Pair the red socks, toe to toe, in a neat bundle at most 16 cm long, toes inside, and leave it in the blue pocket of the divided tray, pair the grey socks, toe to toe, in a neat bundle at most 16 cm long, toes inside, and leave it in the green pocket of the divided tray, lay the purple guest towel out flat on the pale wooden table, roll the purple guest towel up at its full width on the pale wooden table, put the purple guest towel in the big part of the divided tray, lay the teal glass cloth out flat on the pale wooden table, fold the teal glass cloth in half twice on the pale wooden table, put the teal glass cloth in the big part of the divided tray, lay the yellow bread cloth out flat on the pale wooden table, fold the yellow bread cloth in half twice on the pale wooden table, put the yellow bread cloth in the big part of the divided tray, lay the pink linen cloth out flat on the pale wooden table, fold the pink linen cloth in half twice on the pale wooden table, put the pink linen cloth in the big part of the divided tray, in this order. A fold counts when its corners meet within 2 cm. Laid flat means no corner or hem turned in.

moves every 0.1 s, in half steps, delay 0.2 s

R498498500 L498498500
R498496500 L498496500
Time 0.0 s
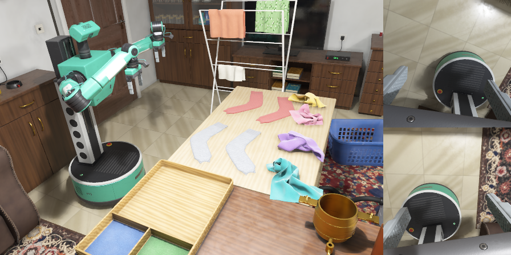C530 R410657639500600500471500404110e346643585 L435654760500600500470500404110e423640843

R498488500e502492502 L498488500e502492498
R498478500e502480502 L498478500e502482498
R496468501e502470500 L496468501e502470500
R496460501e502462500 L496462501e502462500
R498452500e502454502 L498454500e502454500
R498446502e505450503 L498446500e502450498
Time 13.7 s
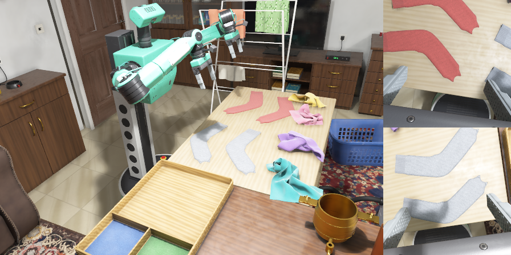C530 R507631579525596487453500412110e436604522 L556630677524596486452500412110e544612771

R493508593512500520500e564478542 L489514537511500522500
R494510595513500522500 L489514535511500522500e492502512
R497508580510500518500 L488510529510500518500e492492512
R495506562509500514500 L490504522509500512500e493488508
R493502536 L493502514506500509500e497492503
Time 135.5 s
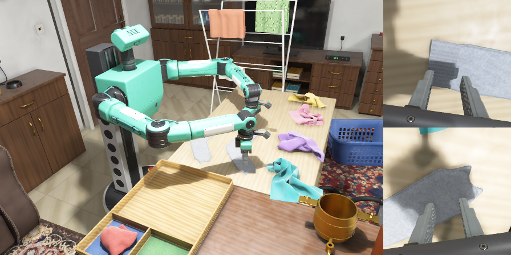C530 R544710525500600501490501401034e451654508 L564711599501600499432500427038e538651689

R498510500500498500500 L500510498
hold
hold
hold
hold
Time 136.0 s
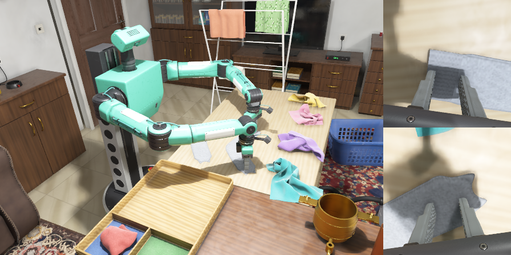C530 R544715525501600501492501400034e451655508 L565715599500600499431500427034e538653688

hold
L498500500
R498502500 L498502500
R498504500 L498504500
R498506500 L498506500
R498506500 L498506500
R496506501 L498506500
R496506501500500500497 L498506500
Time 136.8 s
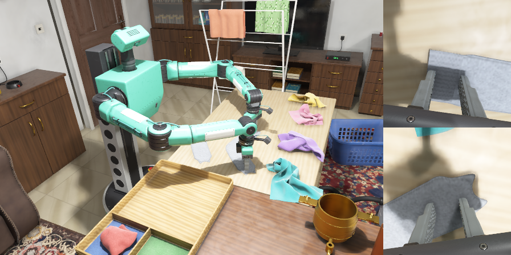C530 R544716525501600501492501400034e451656509 L565716599500600499431500427034e538653688

R498508500 L498506500500500500497
L498506500500500500496
hold
R498506500500500500494 L498504500500500500496
R498506502 L496506499
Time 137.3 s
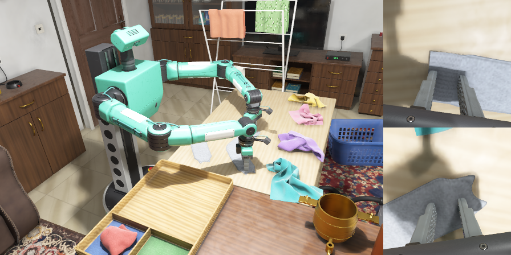C530 R544716525501600501492501400031e451656509 L565716599501600499431500427030e538653688

R499506506500500500494 L495506497500500502493
R500506508 L493504495
R497506507500500500495 L493504495500500500495
R497504507 L493506495
R497506507500500500495 L493504495500500500495
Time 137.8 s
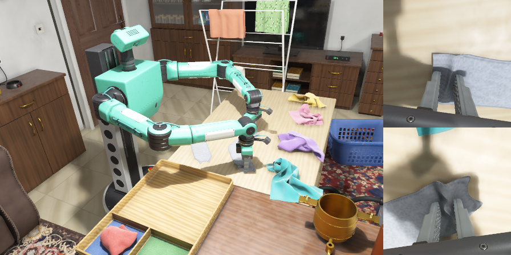C530 R544716526501600501492501400015e452656509 L564716598501600499431500427015e538654687

R498506509 L493504495
R498504509500500502497 L493506495498500502497
R498506509 L493504495
R500506508 L493504495
R500504508 L493506495500500500500
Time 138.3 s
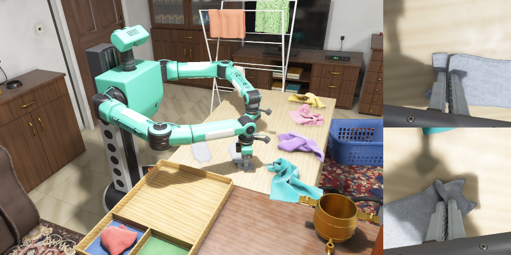C530 R544716527501600500492501400004e452656509 L563716597501600499432500427005e538654686

R497506507 L493504497
R497506505
hold
hold
hold
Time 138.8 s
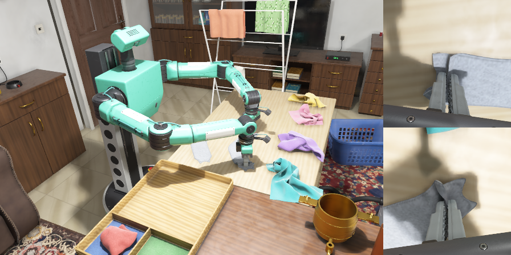C530 R544716528501600500492500400004e452656510 L563716596501600499432500427005e538654686

hold
R497494505 L494492501
R493480506 L491480504
R488462509 L489462506
R480448512 L486448509
R474444512 L478442511
R471446510 L472446512
R468446513500502500500 L468450513500502500500
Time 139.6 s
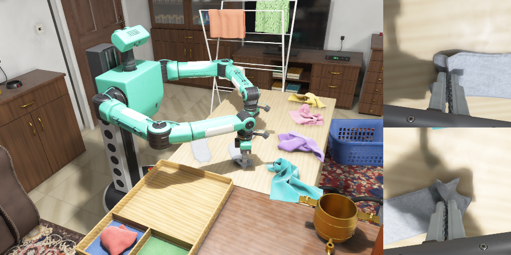C530 R542709530501600500492501400004e450652507 L560709597501600499432500427005e538650689

R463448518500504500500 L465452518500504500500e499474515
R454450524500506500500 L458450521502504502500
R449448527500506500500 L450450525502506502500
R443454531500506502500 L449454527500506502500
R437462532500506502500 L447462530500506502500
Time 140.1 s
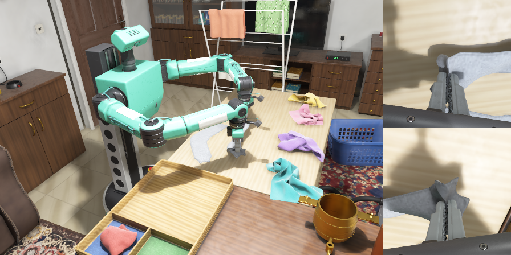C530 R532695535501600500489500401004e443646501 L551696602500600500430500429005e538643695

R436474534500506502500 L446472534500506500500
R433482533500506500500 L442482535500506500500
R435492530 L442490533e496492528
R437500530 L441494529
R436502528 L441498529
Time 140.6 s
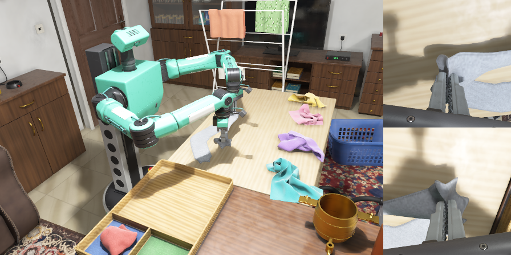C530 R516688543501600500484500401004e435643495 L537688610500600499426500433005e537641703

R434500528 L439502529
R433496529 L437502530
R433496529 L437502530
R433498529 L436502528
R433500531e479496488 L436502528e494494511
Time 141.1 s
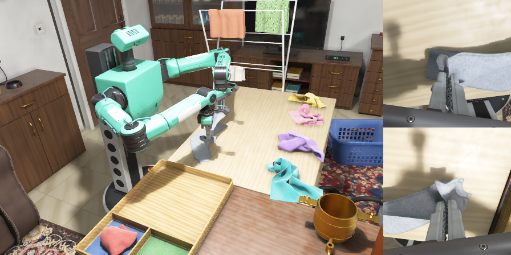C530 R500688550501600500484500401004e428643491 L522689617500600499426500433005e536641710

R433498531e479494490 L436500526
R433496531e482494492 L438496527
R431496531 L434496528
R431500529 L433496529
R440500525 L441496523
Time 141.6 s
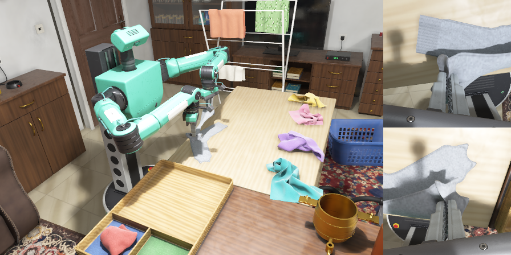C530 R483688558501600500484500401004e422642488 L506689625500600499426500433005e535639713

R455500518 L458496515
R475498509 L477498507
L490498502
R498498500500500502500
hold
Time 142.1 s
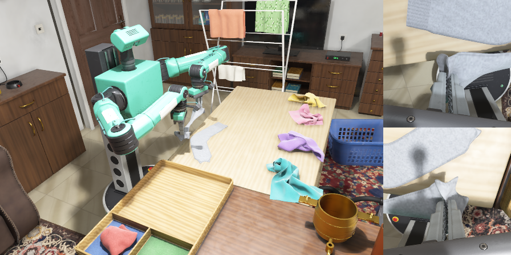C530 R472688563501600500484500401004e419642487 L495688629500600499426500433005e535638712

hold
hold
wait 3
R509498496 L510498498
R521496491 L523498493502500500500
R530498487 L532500489
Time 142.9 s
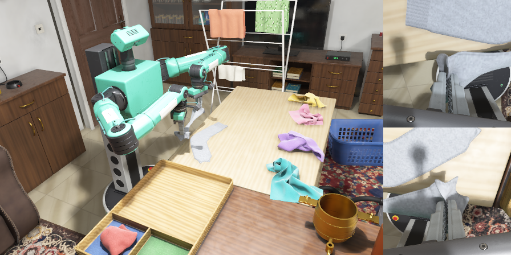C530 R472688562500600500484500401004e420642487 L496688628500600499426500433005e535638712

R534500485 L536502486
R528506486 L530506487
R521514491500500500500 L522514489
R515528495 L515528493
R515538495e504516501 L515538493
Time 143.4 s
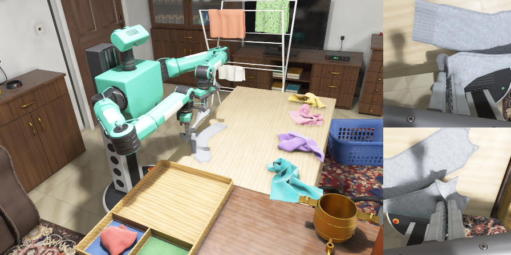C530 R480689559500600500484500401004e422644487 L504690625500600501426500433005e535640712

R517538492 L519538492e502518498
R522532489 L521534491
R524530489 L525530491
R525534491 L525534491
R527532490 L527532490
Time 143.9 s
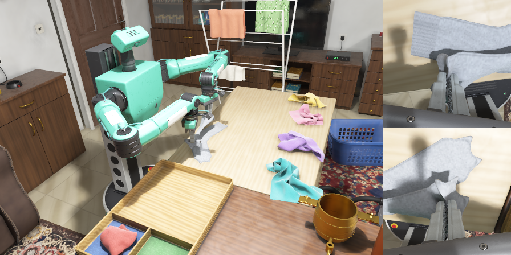C530 R485699556500600500484500401004e423648488 L509699623500600501426500433005e535645711

R529532490 L527530490
R527532490 L527532490
R525534495 L525534491
R523536495 L523534491
R522536495 L521532491
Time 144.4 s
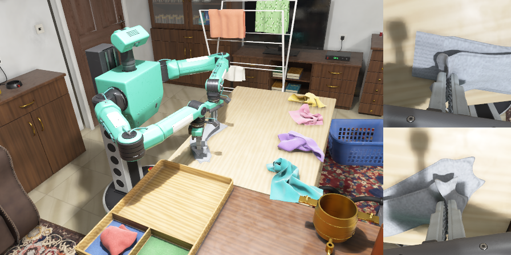C530 R493708554499600500484500401004e426653490 L517709620500600501426500433005e536650710

R514530497 L517526494
R510522498 L510520498
R504512499 L504510499
hold
hold
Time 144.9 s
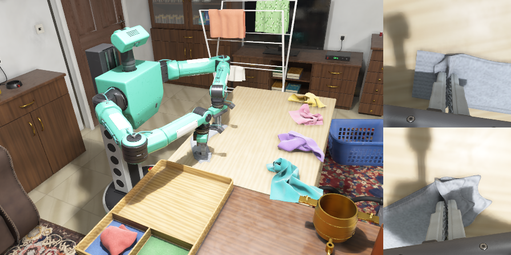C530 R497715553500600500484500401004e428656491 L521715619500600500426500433005e536653710

hold
R498498498500500500506 L500500502500500500505
R497498497500500500515 L503502503500500500515
R496500493 L504504507
R496502491500500500511 L504502509500500500510
R496502489 L506500511
